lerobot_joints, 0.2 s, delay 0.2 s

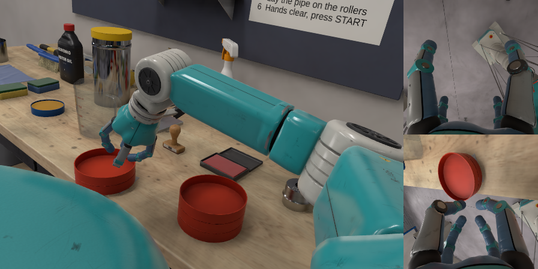R joints 68 41 -55 84 70 -67 -121, 604 -128 1026, 40 34 -85, -92 18 -35, 26, tips 0 -20 123, 20 0 123, 0 20 123, -20 0 123. L joints 94 44 -61 107 -76 101 -5, 385 99 1152, 0 0 -100, 0 -100 0, 126, tips 0 73 123, 73 0 123, 0 -73 123, -73 0 123. Torso joints 506. Camera 23 -197 1348, 90 -13 -42, -9 -99 11
{"right_j1.pos": 68.0, "right_j2.pos": 41.4, "right_j3.pos": -54.6, "right_j4.pos": 84.3, "right_j5.pos": 70.3, "right_j6.pos": -67.3, "right_j7.pos": -120.5, "right_grip.pos": 21, "right_thumb_x.pos": 0.0, "right_thumb_y.pos": -20.0, "right_thumb_z.pos": 122.9, "right_index_x.pos": 20.1, "right_index_y.pos": 0.0, "right_index_z.pos": 122.7, "right_middle_x.pos": 0.0, "right_middle_y.pos": 19.6, "right_middle_z.pos": 123.0, "right_ring_x.pos": -19.9, "right_ring_y.pos": 0.0, "right_ring_z.pos": 122.8, "left_j1.pos": 93.6, "left_j2.pos": 43.6, "left_j3.pos": -61.2, "left_j4.pos": 107.0, "left_j5.pos": -75.7, "left_j6.pos": 100.6, "left_j7.pos": -4.8, "left_grip.pos": 100, "left_thumb_x.pos": 0.0, "left_thumb_y.pos": 72.7, "left_thumb_z.pos": 123.1, "left_index_x.pos": 72.8, "left_index_y.pos": 0.0, "left_index_z.pos": 123.1, "left_middle_x.pos": 0.0, "left_middle_y.pos": -72.8, "left_middle_z.pos": 123.1, "left_ring_x.pos": -72.8, "left_ring_y.pos": 0.0, "left_ring_z.pos": 123.1, "t1.pos": 505.7}

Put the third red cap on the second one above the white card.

{"right_j1.pos": 60.5, "right_j2.pos": 56.3, "right_j3.pos": -52.1, "right_j4.pos": 102.3, "right_j5.pos": 67.3, "right_j6.pos": -69.9, "right_j7.pos": -107.9, "right_grip.pos": 21, "right_thumb_x.pos": 0.0, "right_thumb_y.pos": -20.6, "right_thumb_z.pos": 122.9, "right_index_x.pos": 20.3, "right_index_y.pos": 0.0, "right_index_z.pos": 122.7, "right_middle_x.pos": 0.0, "right_middle_y.pos": 19.7, "right_middle_z.pos": 123.0, "right_ring_x.pos": -19.8, "right_ring_y.pos": 0.0, "right_ring_z.pos": 122.9, "left_j1.pos": 93.6, "left_j2.pos": 43.6, "left_j3.pos": -61.2, "left_j4.pos": 107.1, "left_j5.pos": -75.8, "left_j6.pos": 100.6, "left_j7.pos": -4.8, "left_grip.pos": 100, "left_thumb_x.pos": 0.0, "left_thumb_y.pos": 72.7, "left_thumb_z.pos": 123.1, "left_index_x.pos": 72.8, "left_index_y.pos": 0.0, "left_index_z.pos": 123.1, "left_middle_x.pos": 0.0, "left_middle_y.pos": -72.8, "left_middle_z.pos": 123.1, "left_ring_x.pos": -72.8, "left_ring_y.pos": 0.0, "left_ring_z.pos": 123.1, "t1.pos": 505.8}
